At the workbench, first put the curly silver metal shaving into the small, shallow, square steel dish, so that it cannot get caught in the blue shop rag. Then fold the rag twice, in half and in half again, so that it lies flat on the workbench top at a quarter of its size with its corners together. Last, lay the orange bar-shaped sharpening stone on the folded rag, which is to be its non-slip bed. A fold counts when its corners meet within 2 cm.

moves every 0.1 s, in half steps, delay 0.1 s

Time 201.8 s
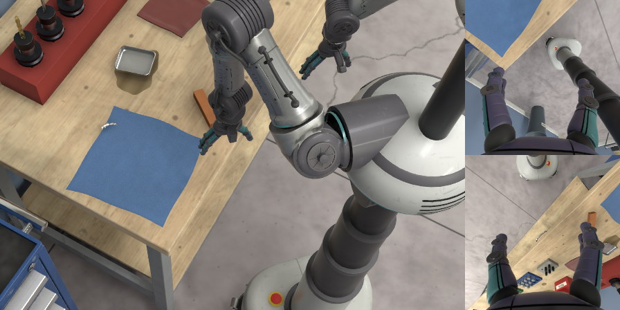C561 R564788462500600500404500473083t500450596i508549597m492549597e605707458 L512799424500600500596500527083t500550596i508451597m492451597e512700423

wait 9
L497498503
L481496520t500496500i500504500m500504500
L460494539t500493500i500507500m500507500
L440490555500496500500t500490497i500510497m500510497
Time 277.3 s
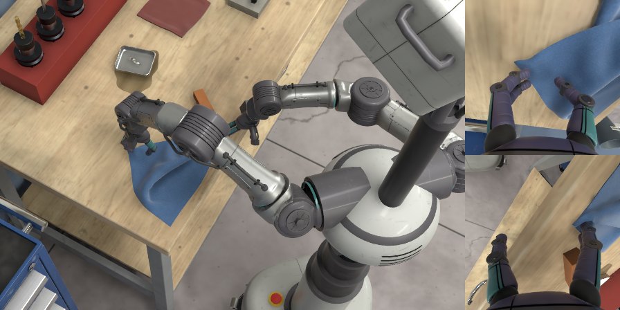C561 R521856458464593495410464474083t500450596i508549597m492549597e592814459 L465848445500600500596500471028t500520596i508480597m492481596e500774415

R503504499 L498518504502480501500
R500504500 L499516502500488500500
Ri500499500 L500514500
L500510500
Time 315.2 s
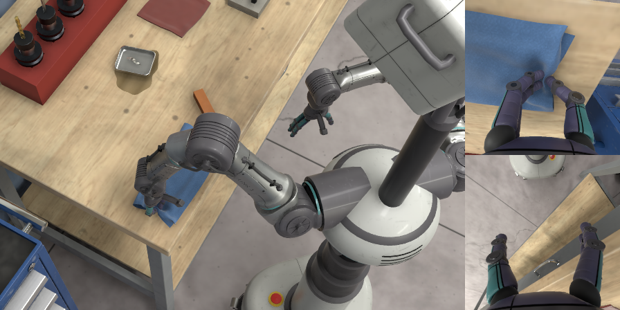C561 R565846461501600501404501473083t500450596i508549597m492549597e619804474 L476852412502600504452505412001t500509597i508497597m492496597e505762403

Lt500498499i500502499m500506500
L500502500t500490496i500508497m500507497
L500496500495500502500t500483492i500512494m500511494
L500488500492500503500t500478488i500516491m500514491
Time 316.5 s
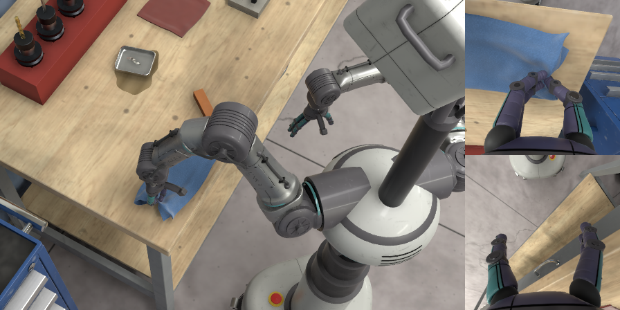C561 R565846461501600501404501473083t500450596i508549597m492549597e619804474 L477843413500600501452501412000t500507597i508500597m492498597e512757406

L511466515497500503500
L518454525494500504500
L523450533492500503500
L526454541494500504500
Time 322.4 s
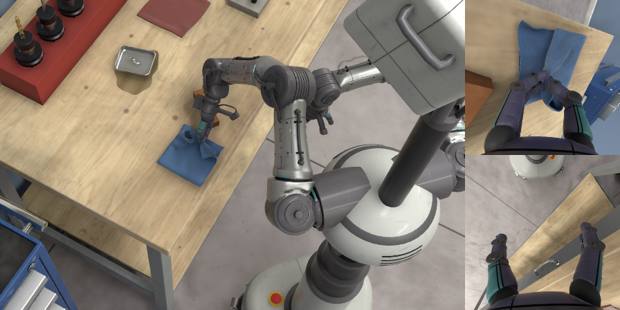C561 R565846461501600501404501473083t500450596i508549597m492549597e619804474 L500847453479584449468445423000t500507597i508500597m492499597e539778443

L497508501512478497500
L497506501510482496500
L497504501510486498500
L498502499507492499500
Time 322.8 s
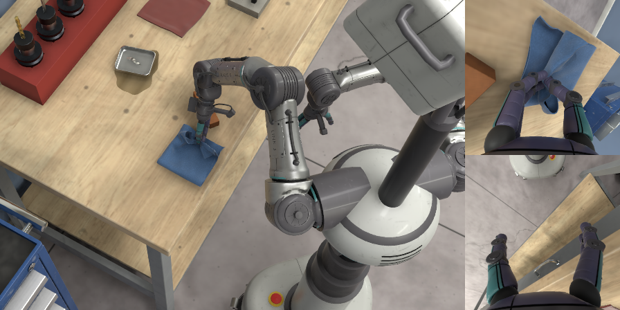C561 R565846461501600501404501473083t500450596i508549597m492549597e619804474 L499849454488588453478452415000t500507597i508501597m492499597e536778443

hold
hold
hold
hold
L501498498509498499500t500482489i500511493m500512493
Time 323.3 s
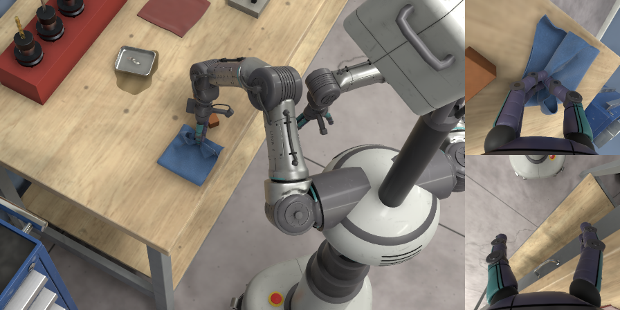C561 R565846461501600501404501473083t500450596i508549597m492549597e619804474 L499849454490589456480455413000t500507597i508501597m492499597e535777442

L503498497519498497500t500491494i500503497m500504497
L502496496526500494500t500503498i500490500m500492499
L501496498534500492500t500509499i500485500m500487500
L501498498538500492500t500510500i500484500m500486500
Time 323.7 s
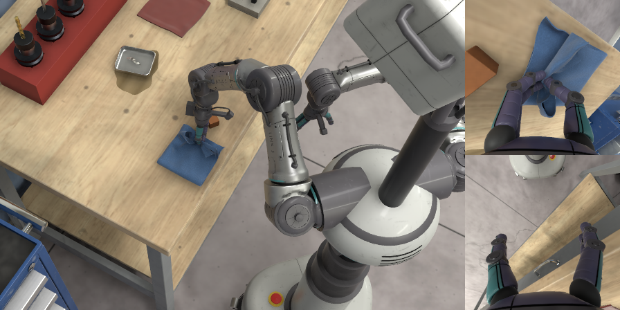C561 R565846461501600501404501473083t500450596i508549597m492549597e619804474 L500849454494596474480473406005t500509595i508494596m492493596e533770437

L500498500539500490500i500490501m500491501
L502500505539500490500t500503500i500496500m500496500
L502500510539500490500m500499500
L503500512538500492500
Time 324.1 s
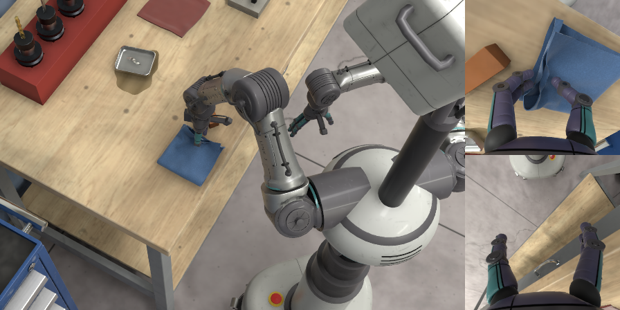C561 R565846461501600501404501473083t500450596i508549597m492549597e619804474 L500849455500600500479500402021t500517596i508484597m492484597e527765430

L503500514535500493500
L504496517531500494500
L504494517526500494500
L503484514508500497500
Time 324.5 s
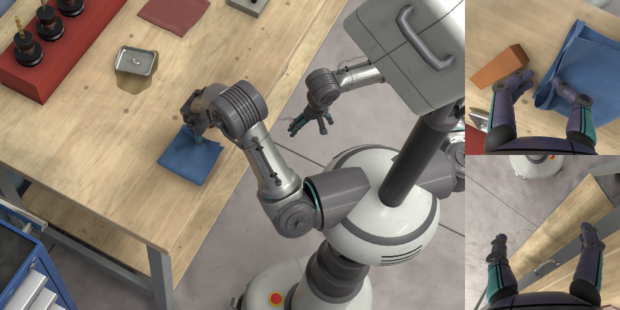C561 R565846461501600501404501473083t500450596i508549597m492549597e619804474 L501848459506596528480528406021t500516596i508485596m492484597e514762419

L503470512488500502500
L504458517475500507500
L502450520468500508500
L503460523469500506500
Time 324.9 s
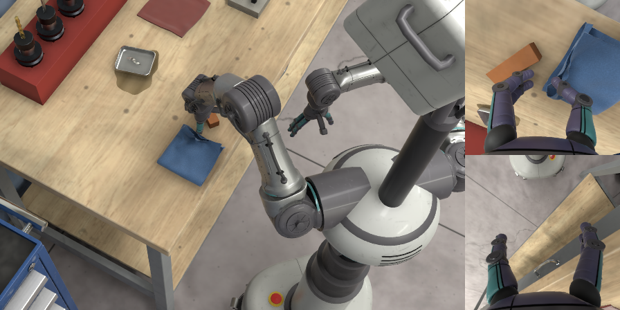C561 R565846461501600501404501473083t500450596i508549597m492549597e619804474 L501840463502599512479512403021t500516596i508485596m492484597e526760425

L504476521474500504500
L502488512485500505500
L501496503495500502500
hold
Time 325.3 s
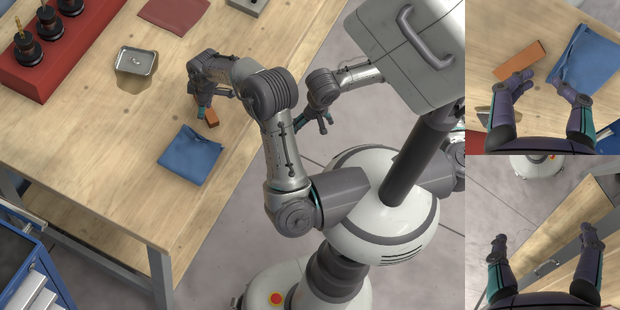C561 R565846461501600501404501473083t500450596i508549597m492549597e619804474 L502837466499600500479499402021t500516596i508485596m492484597e531762430

hold
L487500486501508498500t500502500i500497500m500497500
L472502473501518498500t500506500i500494500m500494500
L461504464503524499500t500509500i500491500m500491500e470496483
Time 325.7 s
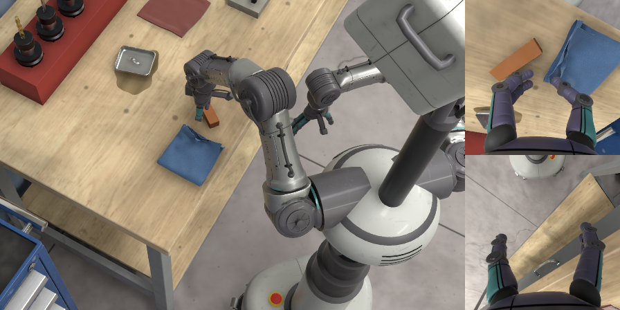C561 R565846461501600501404501473083t500450596i508549597m492549597e619804474 L499837463501600500473500404025t500519596i508482596m492482597e528762428

L455508462502526501500t500511500i500489500m500489500e467498480
L459516459500526500500t500510500i500490500m500490500e461500479
L461520458500524500500t500506500
L468520463500520500500
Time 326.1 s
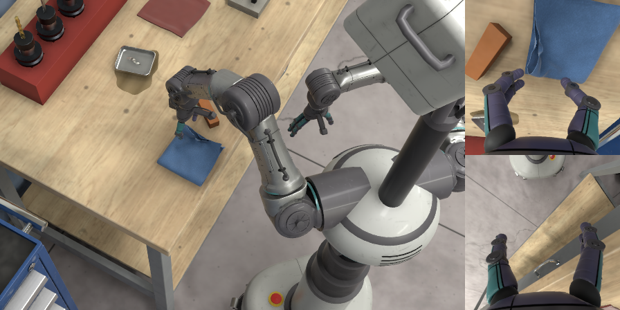C561 R565846461501600501404501473083t500450596i508549597m492549597e619804474 L490840454501600501455501411048t500530596i508471596m492471597e520762423

L476522470499516502500
L488526486
L501530503500502500500
L506530511
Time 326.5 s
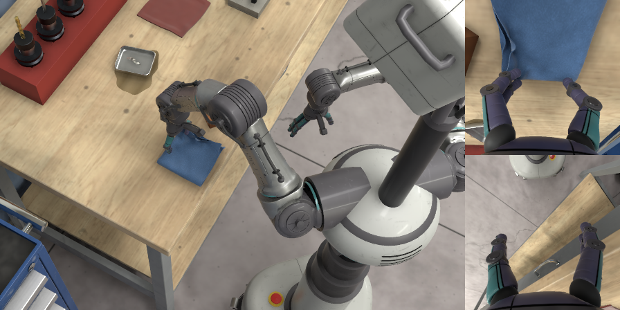C561 R565846461501600501404501473083t500450596i508549597m492549597e619804474 L487846450500600500448500415050t500531596i508470596m492470597e515764423

L505526513
L506522511
L505516509
L502510505
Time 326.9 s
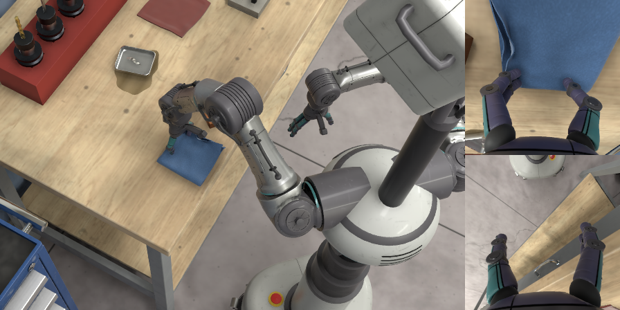C561 R565846461501600501404501473083t500450596i508549597m492549597e619804474 L488851453500600500448500415050t500531596i508470596m492470597e514767426

L501506503
hold
hold
L498482499i500499501
L501462503499504502500
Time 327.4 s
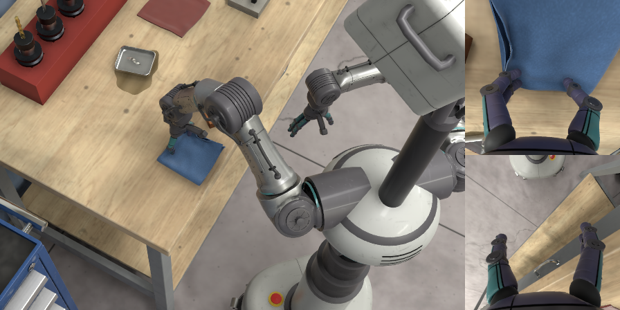C561 R565846461501600501404501473083t500450596i508549597m492549597e619804474 L488851453501600500448501415049t500531596i508470596m492470597e515767426

L517448520499518502500
L535444541498534499500
L543456553498544499500
L546474556500548500500
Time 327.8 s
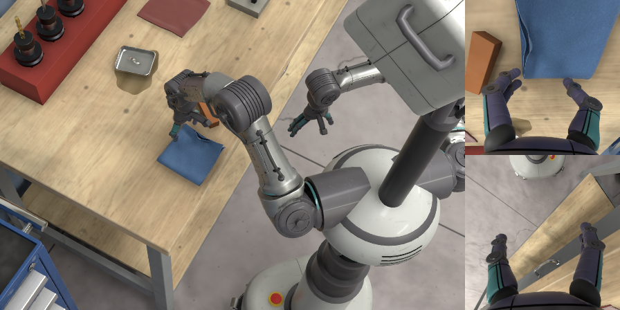C561 R565846461501600501404501473083t500450596i508549597m492549597e619804474 L493840460500600500433500425050t500531596i508469597m492470597e520763425

L544494555500548500500
L540508554500544500500
L532516548500534500500
L522520535500524500500
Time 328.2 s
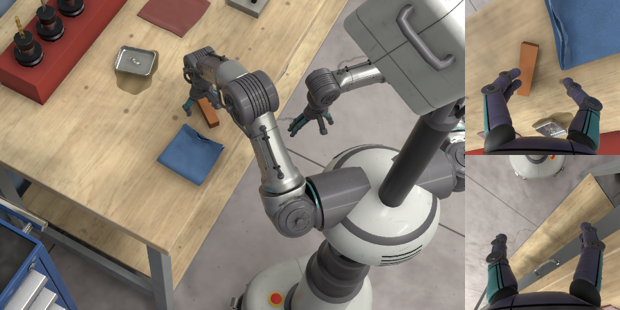C561 R565846461501600501404501473083t500450596i508549597m492549597e619804474 L502840472500600499412499452050t500531596i508469597m492470597e523767431

L511514520
hold
hold
hold
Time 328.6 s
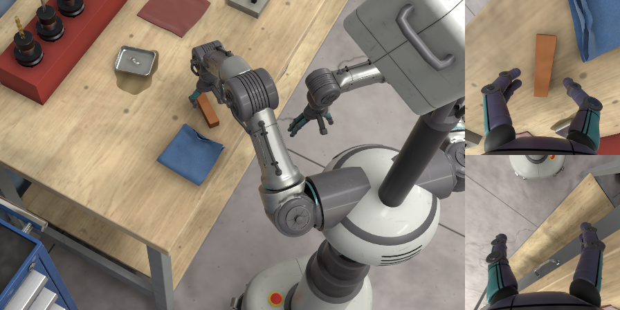C561 R565846461501600501404501473083t500450596i508549597m492549597e619804474 L504842476500600499409500459050t500531596i508469597m492470597e523769433

hold
L498514499503502499500t500498500i500501499m500502500
L497528501t500495500i500504500m500505500
L497532503i500505500
L497530503t500496500i500505500m500505500
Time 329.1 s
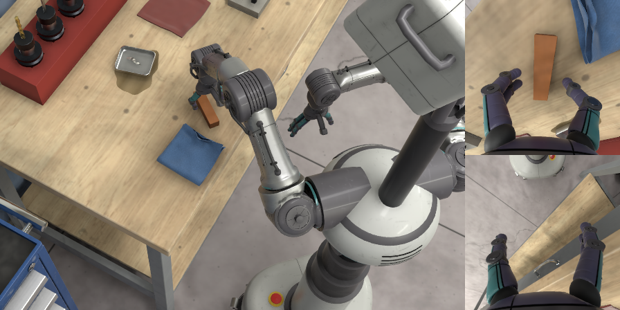C561 R565846461501600501404501473083t500450596i508549597m492549597e619804474 L503846476500600500408500460045t500528596i508471597m492472597e522772434

L498522499t500495500i500505500m500505500
L500514500t500495500i500505500m500505500
Lt500495500i500505500m500505500
Lt500495500i500505500m500505500
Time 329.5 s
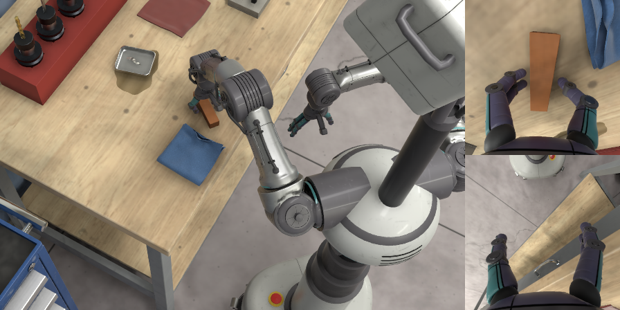C561 R565846461501600501404501473083t500450596i508549597m492549597e619804474 L503851476500600500408500460034t500523596i508477597m492478597e521774436

Lt500495500i500505500m500505500
Lt500495500i500505500m500505500
Lt500495500i500505500m500505500
Lt500495500i500505500m500501500
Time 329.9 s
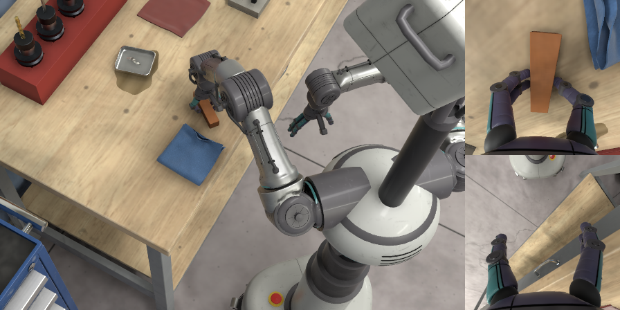C561 R565846461501600501404501473083t500450596i508549597m492549597e619804474 L503851476500600501408500460023t500517596i508482597m492483597e521774436

Lt500496499i500504499m500504499
Lt500487494i500511496m500512496
Lt500479489i500518493m500519493
Lt500477488i500519492m500519492
L499496497t500477488i500520492m500520492
L499484493500498500500
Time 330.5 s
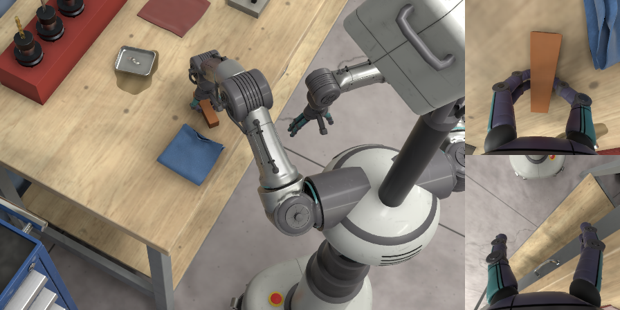C561 R565846461501600501404501473083t500450596i508549597m492549597e619804474 L503851476500600501408500460019t500515595i508484597m492484597e521773435

L497470486500492500500
L495466476500474500500i500519492
L494470469500456500500
L493474465500448500500e520472483
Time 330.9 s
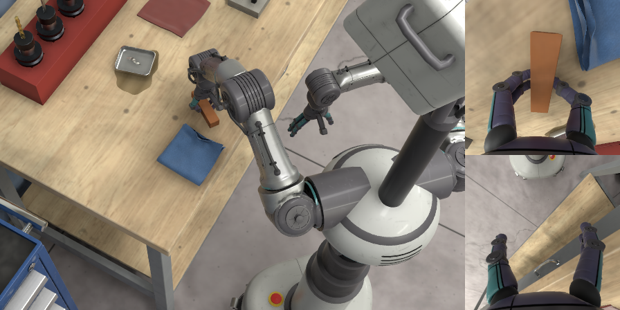C561 R565846461501600501404501473083t500450596i508549597m492549597e619804474 L502845472500600501415500447019t500515595i508484597m492484597e522768431

L492478462500448500500
L493484460500448500500
L492488457500448500500
L490492457498448499500
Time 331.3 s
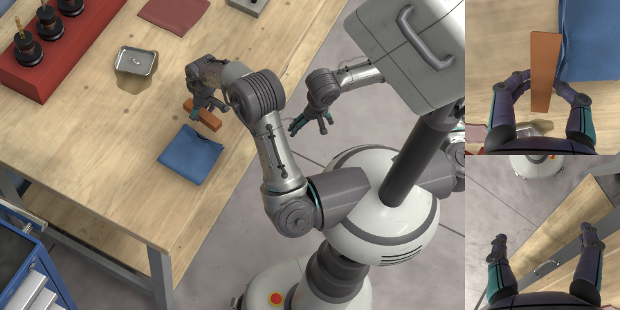C561 R565846461501600501404501473083t500450596i508549597m492549597e619804474 L500841464500600501443501418019t500515595i508484597m492484597e526762427

L492496457498448499500
L492500462500452500500
L491502464500458500500
L492506466500474500500
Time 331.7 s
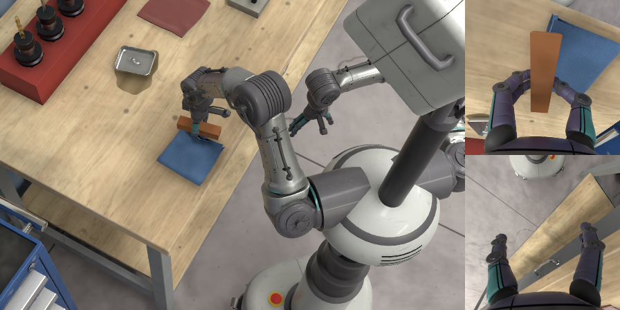C561 R565846461501600501404501473083t500450596i508549597m492549597e619804474 L498840455500600500477500403019t500515595i508484597m492484597e527760425

L495506472500490500500
L498504484
hold
hold
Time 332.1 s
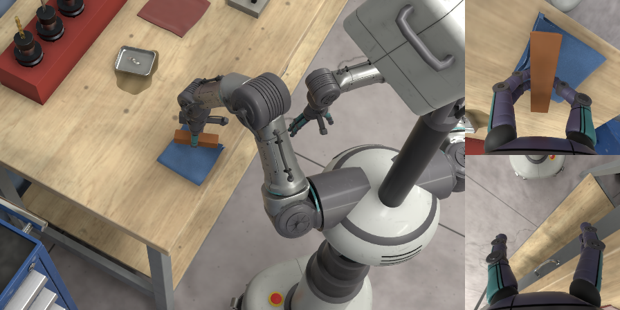C561 R565846461501600501404501473083t500450596i508549597m492549597e619804474 L498842450500600500486500401019t500515595i508484597m492484597e526759423

L500498500
hold
L500504500
L500508500
L500510500
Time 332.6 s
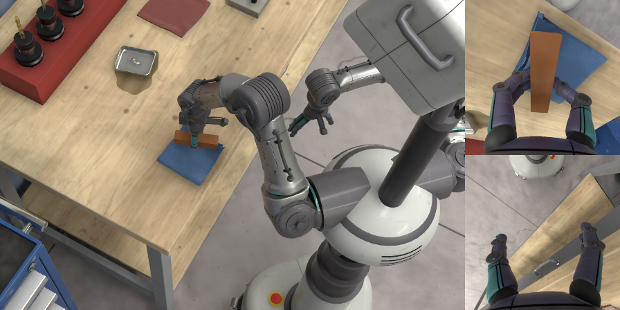C561 R565846461501600501404501473083t500450596i508549597m492549597e619804474 L497843450500600500485500401019t500515595i508484597m492484597e526760424

L500510500
L501510498
L501510498
L500510500
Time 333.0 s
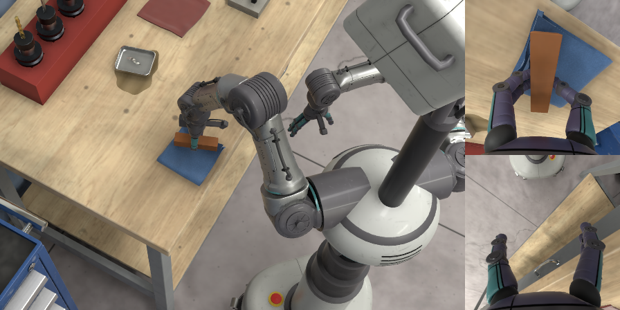C561 R565846461501600501404501473083t500450596i508549597m492549597e619804474 L497845450500600500485500401019t500515595i508484597m492484597e525761425

L500508500
L500508500
L500510500
L500510500
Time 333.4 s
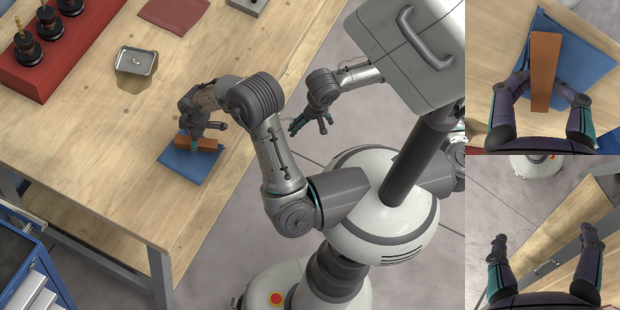C561 R565846461501600501404501473083t500450596i508549597m492549597e619804474 L497848450500600500485500401019t500515595i508484597m492484597e524762426

L503510499
L503508499
L500506500
L500506500
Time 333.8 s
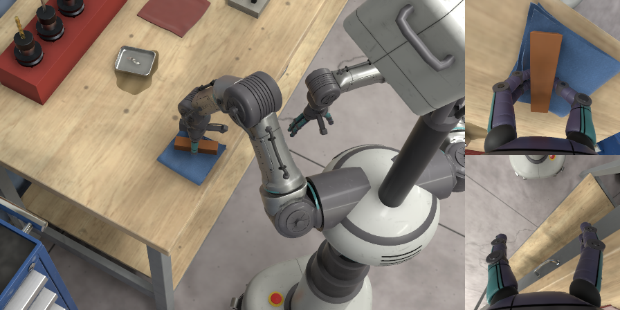C561 R565846461501600501404501473083t500450596i508549597m492549597e619804474 L497850450500600500485500401019t500515595i508484597m492484597e523763427

L500506500
L500498500
hold
hold
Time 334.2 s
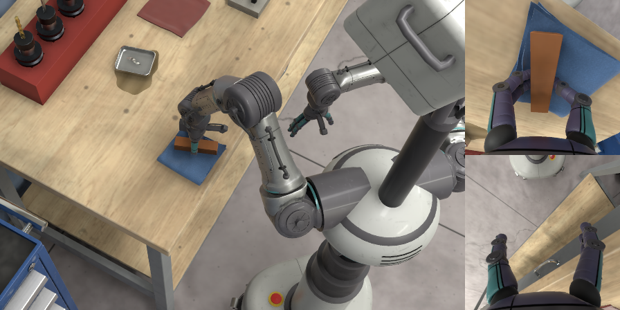C561 R565846461501600501404501473083t500450596i508549597m492549597e619804474 L497850450500600500485500401019t500515595i508484597m492484597e523763427

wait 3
Lt500480490i500516494m500517494
Lt500491497i500507498m500507498
Lt500501500i500500501m500500501
Li500499500m500499500
hold
L500502500t500500499i500499500m500499500
Lt500501500i500498500m500498500
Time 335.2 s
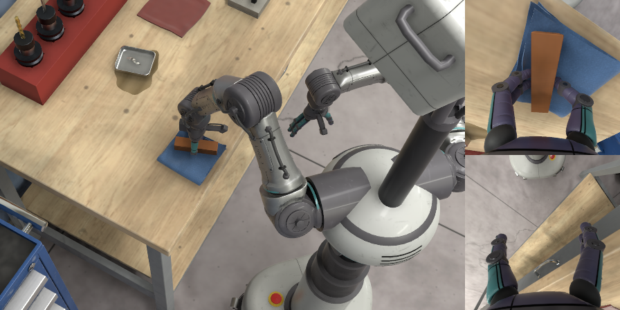C561 R565846461501600501404501473083t500450596i508549597m492549597e619804474 L497850450500600500485500401023t500517596i508483597m492483597e523763427

Lt500506500i500494500m500494500
Lt500509501i500493500m500493500
hold
Lt500504500
